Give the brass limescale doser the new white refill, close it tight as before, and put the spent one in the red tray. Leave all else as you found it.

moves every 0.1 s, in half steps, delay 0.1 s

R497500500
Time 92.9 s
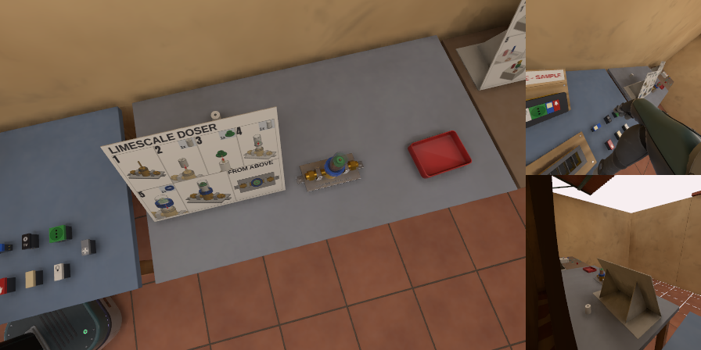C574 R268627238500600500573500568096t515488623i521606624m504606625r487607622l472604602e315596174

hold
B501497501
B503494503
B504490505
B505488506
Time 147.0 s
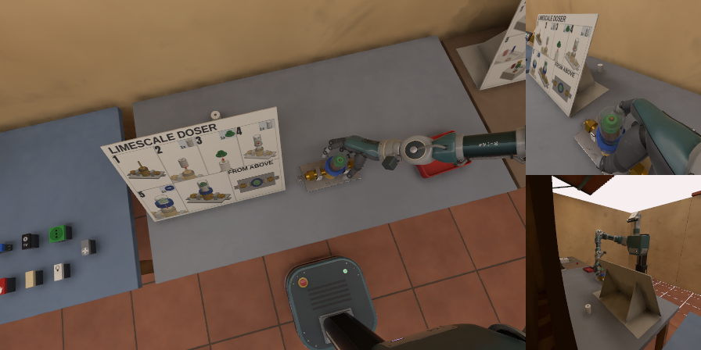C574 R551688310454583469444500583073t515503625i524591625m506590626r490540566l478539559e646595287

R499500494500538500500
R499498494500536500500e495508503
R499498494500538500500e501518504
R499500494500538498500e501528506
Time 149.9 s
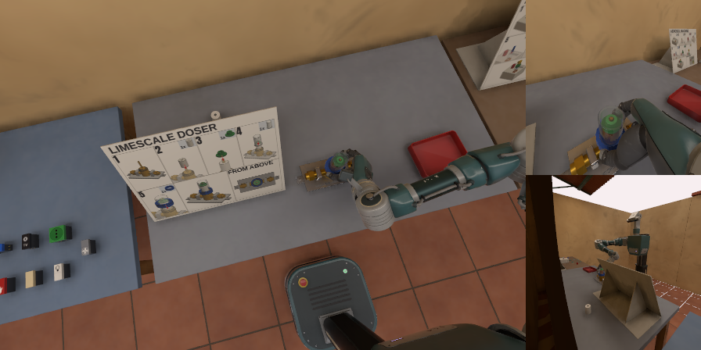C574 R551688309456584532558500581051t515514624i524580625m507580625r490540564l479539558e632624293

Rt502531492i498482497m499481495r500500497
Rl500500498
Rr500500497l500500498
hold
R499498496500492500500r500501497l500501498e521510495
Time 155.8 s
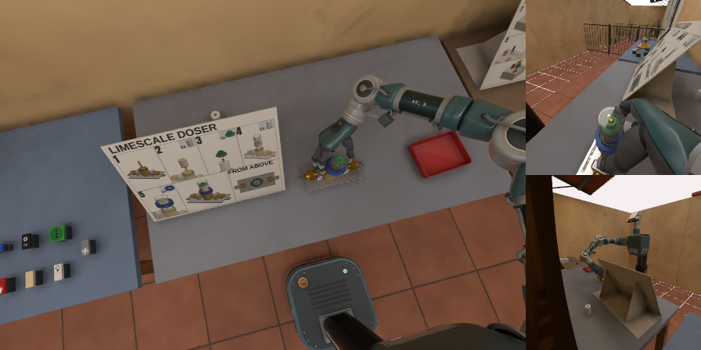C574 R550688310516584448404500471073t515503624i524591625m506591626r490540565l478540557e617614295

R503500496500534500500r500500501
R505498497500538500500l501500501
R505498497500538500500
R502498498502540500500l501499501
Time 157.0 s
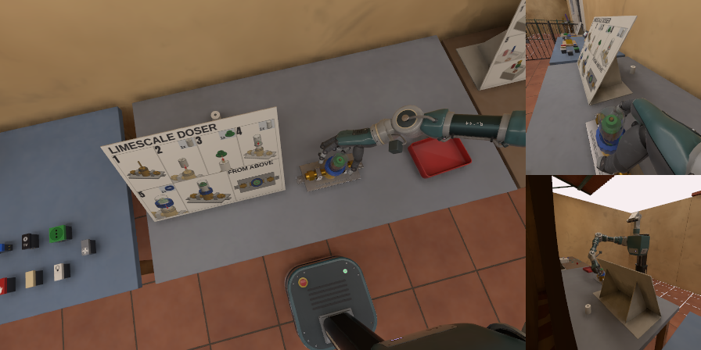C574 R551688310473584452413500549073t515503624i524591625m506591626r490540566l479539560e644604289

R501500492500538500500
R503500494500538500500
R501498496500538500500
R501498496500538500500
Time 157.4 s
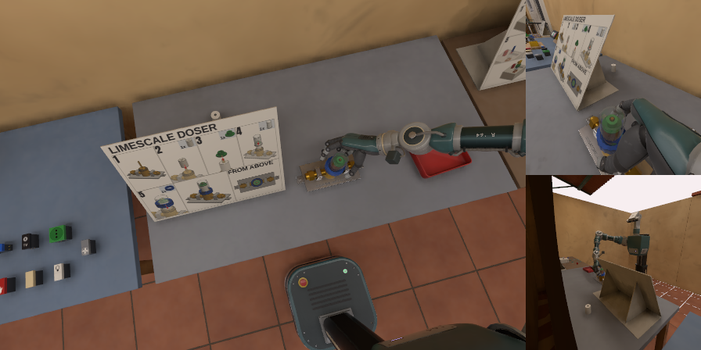C574 R551688310459584463432500574073t515503624i524591625m506591626r490540566l479539560e647597287

R499498494500538500500
R499498494500538500500e504496499
R501500494500538498500e510512499
R503502494500538498500
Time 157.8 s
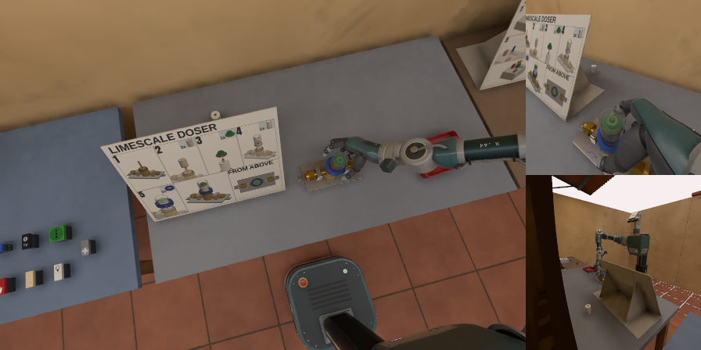C574 R551688310451584475455500590073t515503624i524591625m506591626r490540566l479539560e648596286

R499502492500538500500e522538499
R499500494502538500500e522554499
R501500494500538500500e520558499
R499498494500538500500e514560500
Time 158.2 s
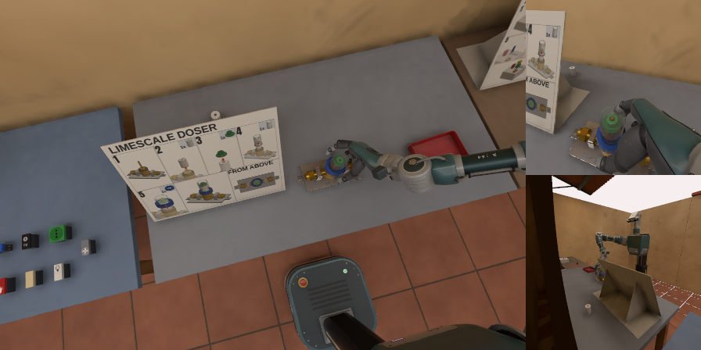C574 R552688310446584488478500598073t515503624i524591625m506591626r490540566l479539560e651602286

R497498493500538500500e504560503
R499498494500538498500e495556505
R499498494500538500500
R497500493502540500500
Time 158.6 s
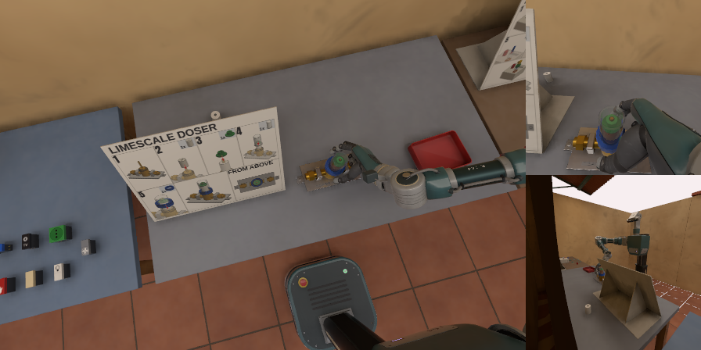C574 R552688309446584503506501600073t515503624i524591625m506591626r490540566l479539560e652614287

R497500495502540500500
R495500495500538500500e462534513
R497500495500538500500
R497500493500538498500e462544509
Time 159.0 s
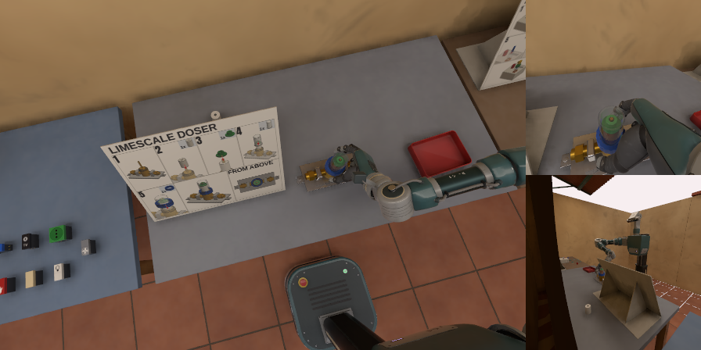C574 R552688309449584520537501593073t515503624i524591625m506591626r490540566l479539560e643622290

R497500493500536498500e463550505
R497502493500530500500
R496500497502522500500
R498498498502512500500
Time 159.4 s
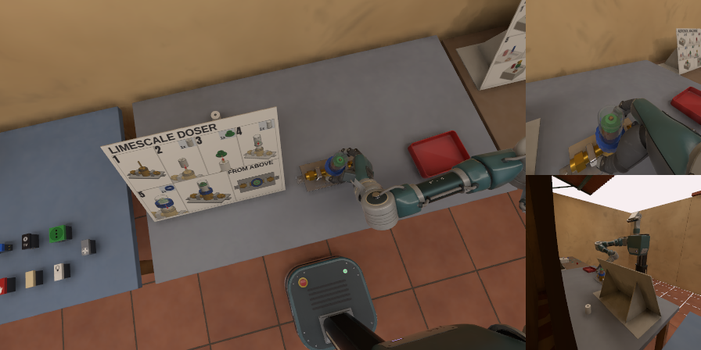C574 R551688309455584531557500582073t515503624i524591625m506591626r490540566l479539560e636630291

hold
hold
Rt500502500i500497500m500497500
Rt500508500i500491500m500492500
Rt500512500i500487500m500488500
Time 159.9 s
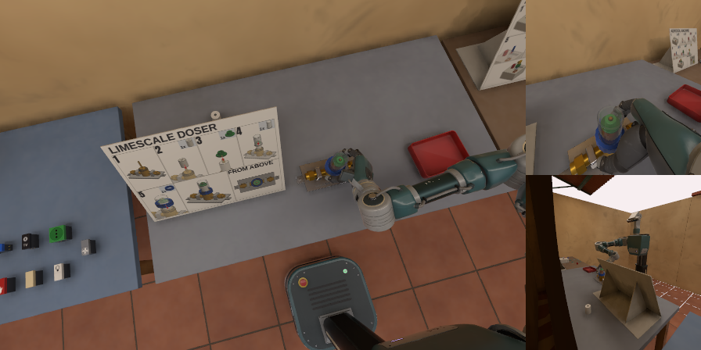C574 R552688309455584532558500581072t515503624i524590625m506590626r490540566l479539560e635631291

Rt500511500i500488500m500488500
Rt500510500i500496500m500488499
Rt501503500i499498500m500497499
Rt501516498i499492499m500493498r500500498l500500498
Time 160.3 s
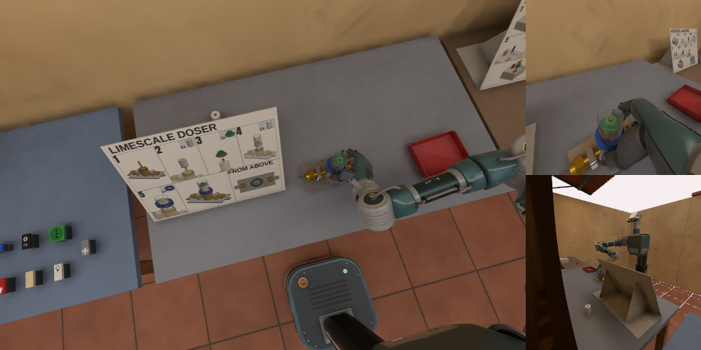C574 R552688309455584532558500581052t515512625i524580625m506579626r490540566l479539560e635630291

Rt502527494i498486498m500487496r500500497l500500497
Rt502530493i498484497m500484495r500500497l501500497
Rt502531492i498481497m500481495r500500497l501501497
Rr500500497
Rr500500497l500500498
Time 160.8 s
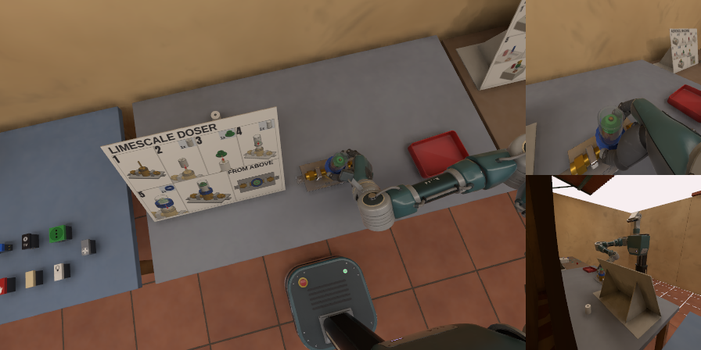C574 R552688309455584532558500581050t515515624i524580625m506580625r490540562l479539556e635630291

Rr500500497l500500498
hold
R498498498500494500500r500501497l500501498
R498498500500484500500
R498498500500474500500
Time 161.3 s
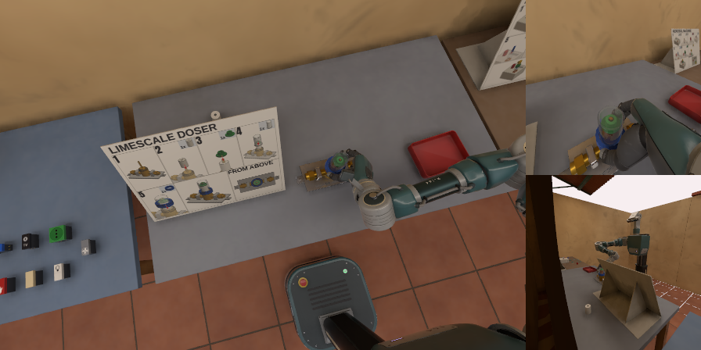C574 R552688309454584530556500583050t515515624i524579625m506580625r491540558l479540553e636630291

R498498500500466500500r499501499l500501499
R500498500500462500500
R500498500500462500500
R500498500500462500500r500501499l500501499e549478483
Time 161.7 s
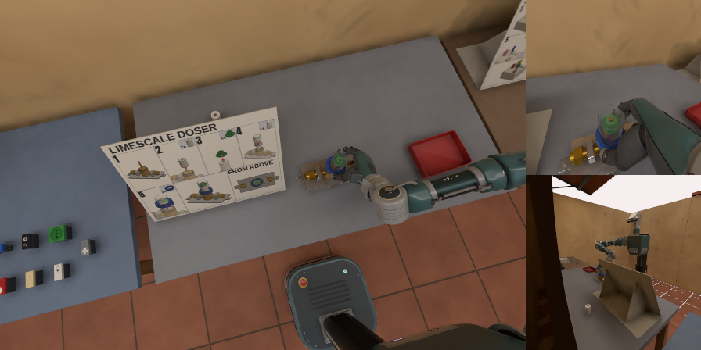C574 R552688309449584518534500594050t515515624i524579625m506579625r490541557l478541552e644627289

R498496500500462500500
R498498500500462500500
R498498500500462500500e537474485
R498498500500462500500
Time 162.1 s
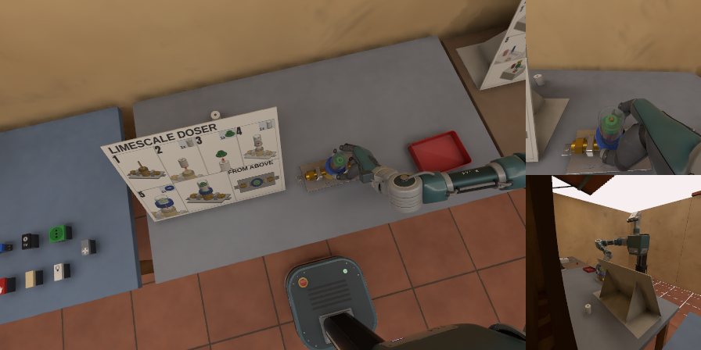C574 R552688310446584502504500600049t514515624i524579625m506580625r490542556l478542551e655622285

R496500499500462500500
R496500499500462502500
R496500499500462502500
R496498499500462500500
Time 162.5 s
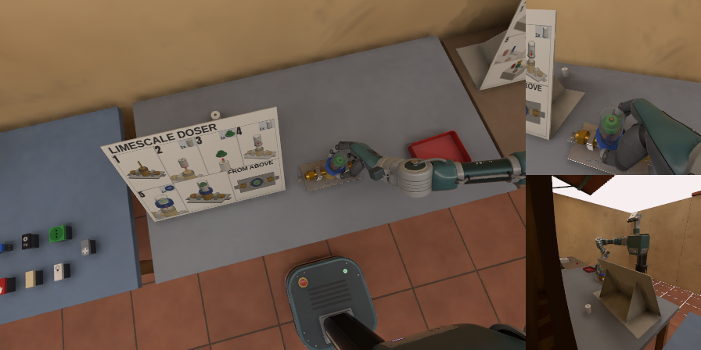C574 R552688310447584487477500597049t514515624i524579625m506580625r490542556l478542551e659617283

R496498499500462500500e489450504
R496498499500462500500
R494498499500462500500
R494498499500462500500
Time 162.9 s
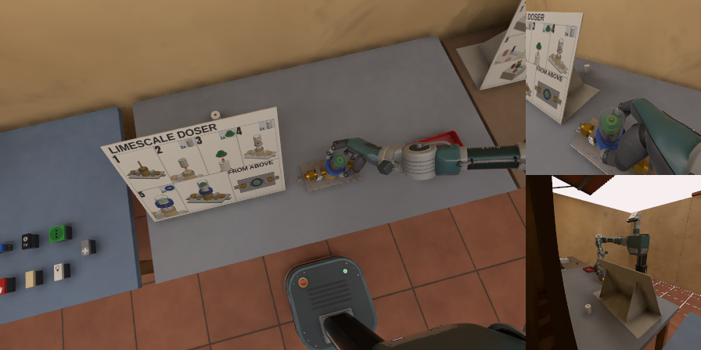C574 R551688310453584473451500587049t514515624i524579625m506579625r490542556l478542551e655606285

R494496499502462500500
R494496501502462502500e433436515
R494496499500462500500e446466512
R496498499500462498500
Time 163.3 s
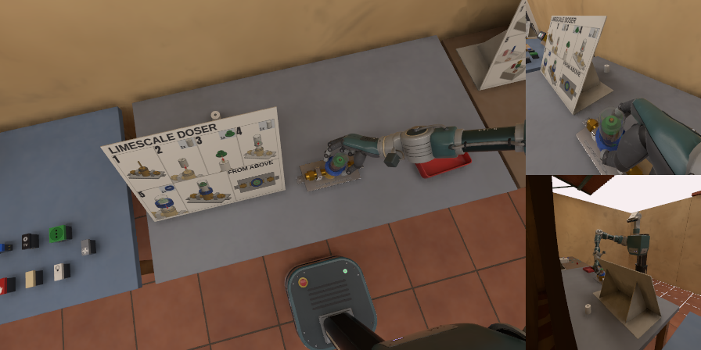C574 R551688310461584461429499570049t514514624i524578625m506578625r490542556l478542551e643593288

R496498497500462500500t504533492i499484497m500484495r500501500e466496509
R496498497500462500500e468508511
R496496497500462500500
R494496497500462500500e476524513
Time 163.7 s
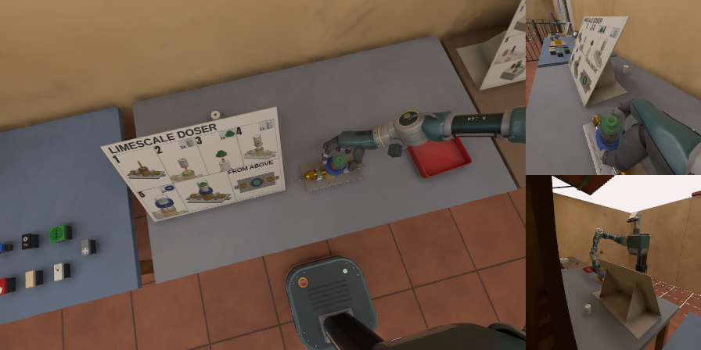C574 R551688310472584453414500551049t514514624i524578625m506579625r490543556l478542551e637593289

R494496497500462500500
R494496497500462500500e480532511
R494496497500462500500
R494496497500462502500e478540511
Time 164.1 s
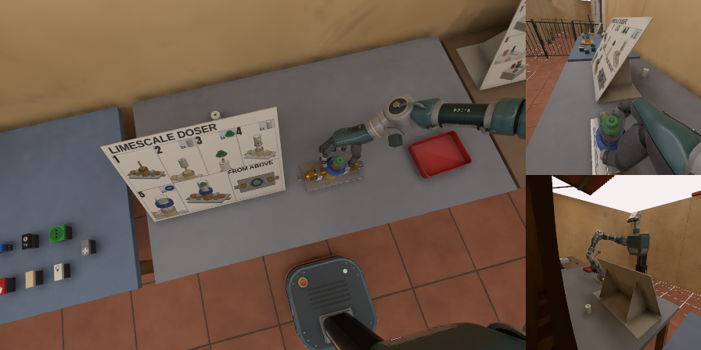C574 R551688310486584447403500526049t514514624i524578625m506579625r490543556l478542551e632597291

R494496497500462502500e476542511
R494496497500462500500e472544510
R495496495500462500500t505532493
R495496495500464502500e467540507
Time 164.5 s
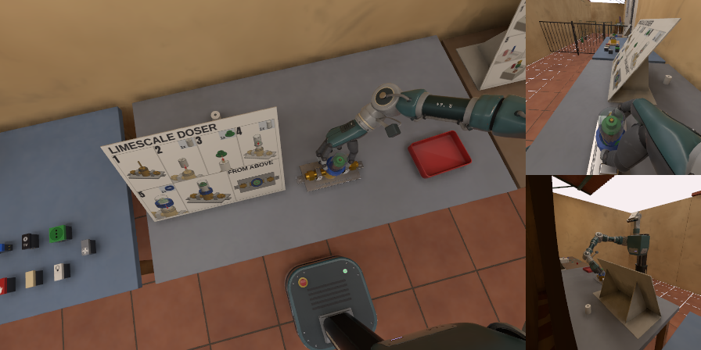C574 R551688310501584445400500498049t514514624i524578625m506579625r490543556l478542551e627604294

R495496495500462502500e463544507
R495496495500462500500e455540506
R495496495500464500500
R495496495500470500500
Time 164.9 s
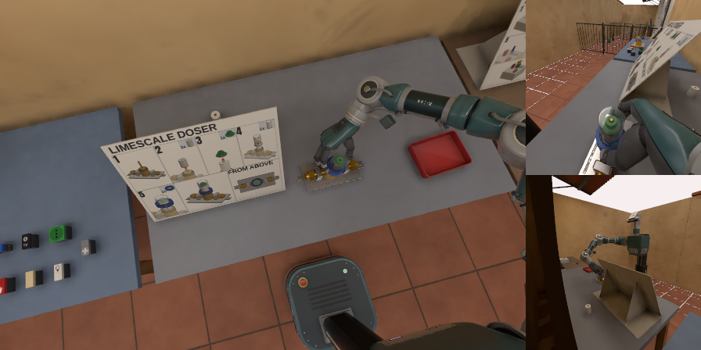C574 R551688310517584448405500469049t515514624i524578625m506579625r490543556l478542551e617612295

R495496495500478500500
R496496497500488500500
hold
hold
